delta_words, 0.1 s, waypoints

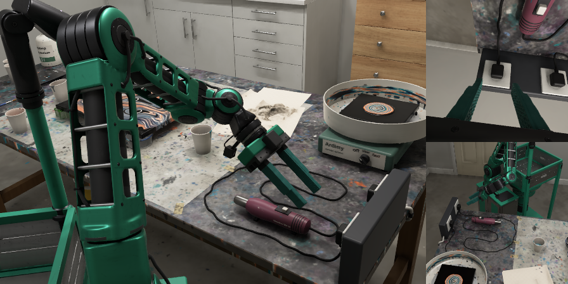R 169 604 822, 62 61 -49, 62 0 78, 57. Camera 771, -3 48 87, 100 7 0

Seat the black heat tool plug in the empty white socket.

done
